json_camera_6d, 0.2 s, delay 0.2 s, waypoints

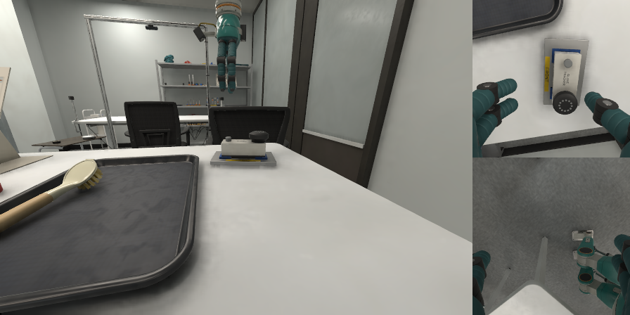R 474 -8 -117, 0 96 29, -47 26 -84, 126, tips 0 -75 146, 12 74 147, -12 74 147. L -18 -186 449, 0 96 30, 6 -29 95, 71, tips 0 45 146, 12 -44 146, -12 -44 146. Base. Head 24 17. Camera 920, 0 -96 -30
{"right": {"position": [0.474, -0.008, -0.117], "rotation": [0.881, 0.138, -0.453, -0.473, 0.257, -0.843], "gripper": 0.126, "thumb": [0.000, -0.075, 0.146], "index": [0.012, 0.074, 0.147], "middle": [-0.012, 0.074, 0.147]}, "left": {"position": [-0.018, -0.186, 0.449], "rotation": [-0.998, -0.018, 0.057, 0.059, -0.295, 0.954], "gripper": 0.071, "thumb": [0.000, 0.045, 0.146], "index": [0.012, -0.044, 0.146], "middle": [-0.012, -0.044, 0.146]}, "base": [0.000, 0.000, 0.000], "head": [0.421, 0.301]}

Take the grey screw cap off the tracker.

{"right": {"position": [0.475, -0.008, -0.118], "rotation": [0.881, 0.129, -0.456, -0.473, 0.258, -0.842], "gripper": 0.126, "thumb": [0.000, -0.075, 0.146], "index": [0.012, 0.074, 0.147], "middle": [-0.012, 0.074, 0.147]}, "left": {"position": [-0.020, -0.129, 0.494], "rotation": [-0.998, -0.018, 0.057, 0.060, -0.295, 0.954], "gripper": 0.049, "thumb": [0.000, 0.034, 0.146], "index": [0.012, -0.035, 0.146], "middle": [-0.012, -0.035, 0.146]}, "base": [0.000, 0.000, 0.000], "head": [0.420, 0.301]}
